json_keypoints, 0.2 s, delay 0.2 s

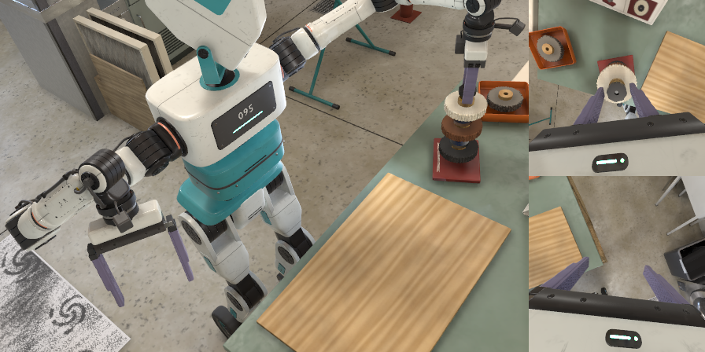R 367 -443 339, 31 -14 -94, -42 -91 0, 128. L 474 476 271, 0 0 -100, 53 -85 0, 60. Camera 982 -548 1166, -57 39 -72, 68 72 -15
{"right": {"points": [330.2, -425.4, 452.2, 398.5, -375.4, 339.4, 336.4, -509.8, 339.3]}, "left": {"points": [474.5, 475.6, 391.0, 495.5, 442.1, 270.9, 453.4, 509.9, 271.1]}}

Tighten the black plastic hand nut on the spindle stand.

{"right": {"points": [330.1, -425.6, 452.5, 398.4, -375.6, 339.8, 336.3, -509.9, 339.7]}, "left": {"points": [474.1, 476.3, 391.0, 513.6, 468.6, 271.1, 435.2, 483.5, 270.9]}}
